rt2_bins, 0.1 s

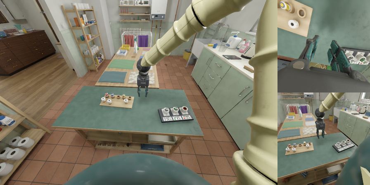R 657 7 156, 0 -1 -100, 0 -100 1, 38. Camera 133 5 645, 73 5 -68, 6 -100 0

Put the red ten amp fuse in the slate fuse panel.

0 133 145 128 128 128 128 168
